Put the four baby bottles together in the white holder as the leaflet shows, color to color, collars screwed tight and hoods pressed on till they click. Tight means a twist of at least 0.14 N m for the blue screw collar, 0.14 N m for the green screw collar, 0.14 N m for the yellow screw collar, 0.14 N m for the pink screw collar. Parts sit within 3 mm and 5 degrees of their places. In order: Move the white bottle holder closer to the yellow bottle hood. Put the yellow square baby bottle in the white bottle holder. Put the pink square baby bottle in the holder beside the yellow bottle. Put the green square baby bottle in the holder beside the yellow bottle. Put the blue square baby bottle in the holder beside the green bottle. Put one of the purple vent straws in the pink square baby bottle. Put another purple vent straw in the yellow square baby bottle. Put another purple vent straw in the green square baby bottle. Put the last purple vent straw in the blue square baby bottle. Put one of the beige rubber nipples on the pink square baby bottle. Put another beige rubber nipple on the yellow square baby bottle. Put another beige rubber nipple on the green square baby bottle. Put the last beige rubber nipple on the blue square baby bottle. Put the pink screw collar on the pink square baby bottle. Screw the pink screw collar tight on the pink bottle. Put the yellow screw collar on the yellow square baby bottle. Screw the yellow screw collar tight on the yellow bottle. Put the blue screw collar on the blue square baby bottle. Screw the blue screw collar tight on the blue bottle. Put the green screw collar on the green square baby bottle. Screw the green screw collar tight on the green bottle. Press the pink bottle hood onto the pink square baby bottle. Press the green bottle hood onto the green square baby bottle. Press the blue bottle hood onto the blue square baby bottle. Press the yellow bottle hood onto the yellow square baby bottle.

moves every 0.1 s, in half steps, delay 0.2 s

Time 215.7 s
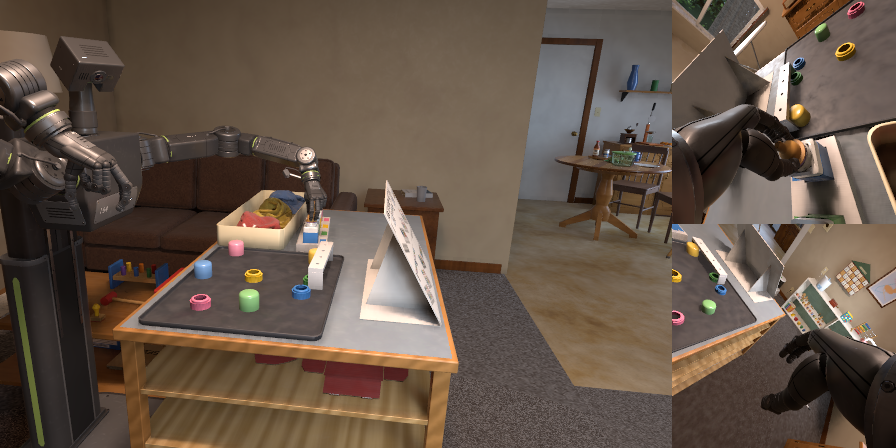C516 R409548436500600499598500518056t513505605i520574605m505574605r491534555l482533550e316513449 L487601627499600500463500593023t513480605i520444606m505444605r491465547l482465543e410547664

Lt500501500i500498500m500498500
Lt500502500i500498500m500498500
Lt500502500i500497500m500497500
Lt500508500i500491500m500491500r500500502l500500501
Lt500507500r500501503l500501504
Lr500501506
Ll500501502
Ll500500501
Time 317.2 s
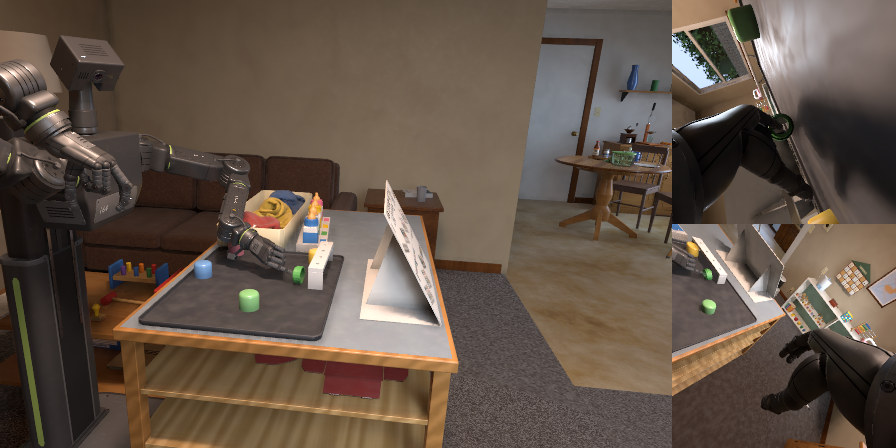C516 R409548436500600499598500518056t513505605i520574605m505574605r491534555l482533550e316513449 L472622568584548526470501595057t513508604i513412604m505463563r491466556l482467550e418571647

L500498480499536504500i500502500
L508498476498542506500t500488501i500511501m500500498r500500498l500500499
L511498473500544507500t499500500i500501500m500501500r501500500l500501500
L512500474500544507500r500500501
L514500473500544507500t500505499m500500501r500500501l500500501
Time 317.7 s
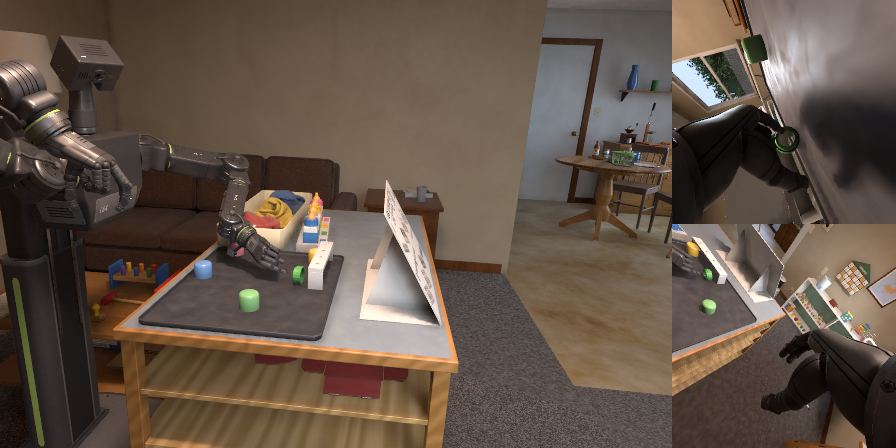C516 R409548436500600499598500518056t513505605i520574605m505574605r491534555l482533550e316513449 L470621564586549511487500599041t513497605i513424606m505463562r491466555l482467549e417569650

L511500476499540504500
L507498480499532504500
L504500488500522503500
L502500494499512502500
hold
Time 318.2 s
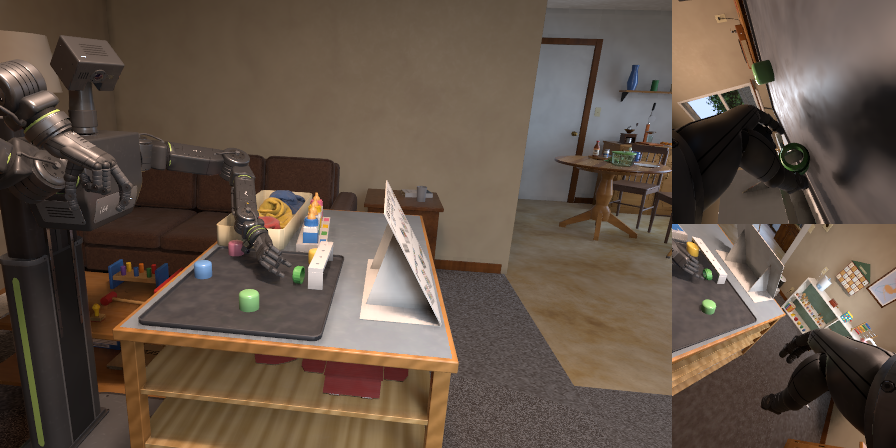C516 R409548436500600499598500518056t513505605i520574605m505574605r491534555l482533550e316513449 L472621557583553485518500598044t513499604i513422605m505463563r492467556l482467550e418565650

hold
hold
L511506499500502497500
L524508496498502493500
L533510493499502492500
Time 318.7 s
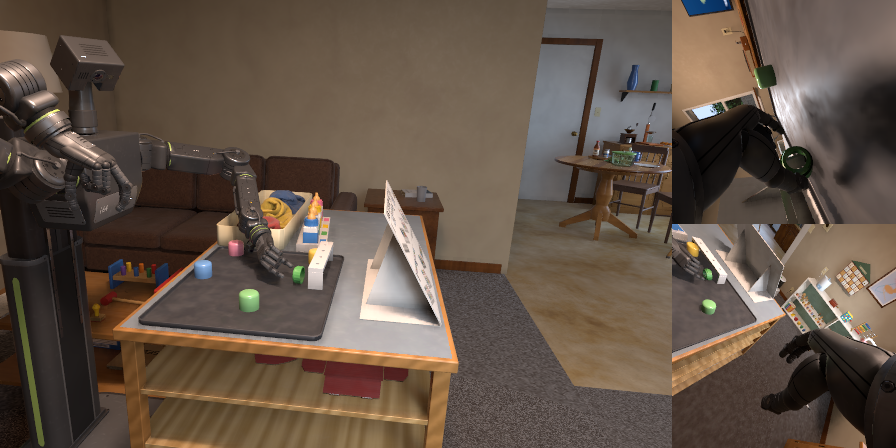C516 R409548436500600499598500518056t513505605i520574605m505574605r491534555l482533550e316513449 L473621557582553481522500598044t513499604i513422605m505463563r492467556l482467550e418565650

L533510493499500492500
L528508494499500494500
L521506496498500496500t500496500i500503500
L514504498t500491500i500508500
Lt500487500i500512500
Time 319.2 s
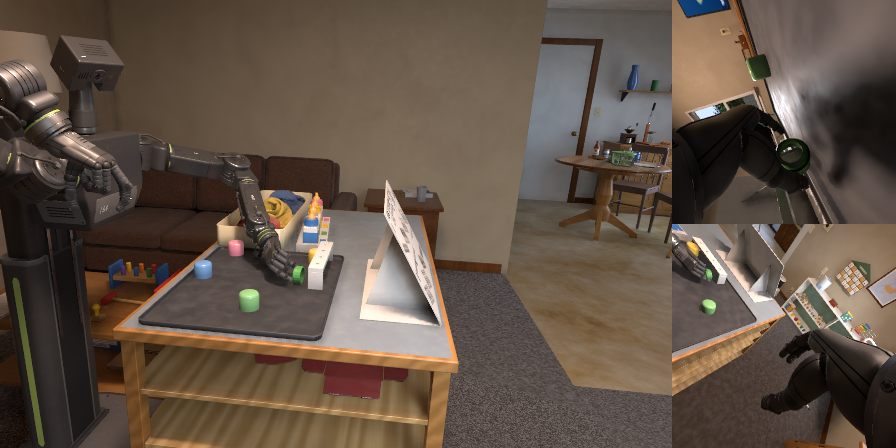C516 R409548436500600499598500518056t513505605i520574605m505574605r491534555l482533550e316513449 L479623555585550480523500597044t513499604i513423605m505463563r492467556l482467550e419569647

Lt500489500i500512500
Lt500491500i500505500
Lt501500500
Lt501496499i501507499m500500498r500500498l500500498
Lt501492499i501511499m500500497
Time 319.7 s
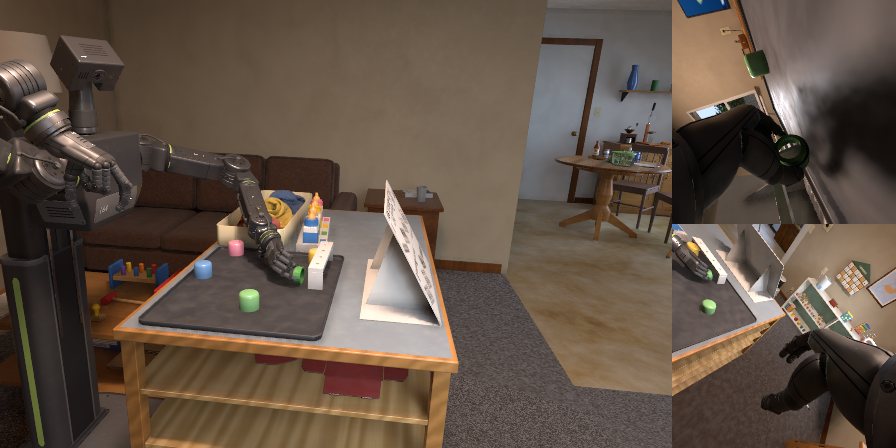C516 R409548436500600499598500518056t513505605i520574605m505574605r491534555l482533550e316513449 L481623555585549480523500597028t512489605i513432606m505463563r492467556l482467550e419570647

Lt500491499r500500497l501500498
L500494500500492500500t500488499i501511499m500500497l501499498
L498484499500480500500r500500498e511472489
L494476498500466500500m500500497r500500498l500500498
L490472497500458500500i500511498r500500498l500500498
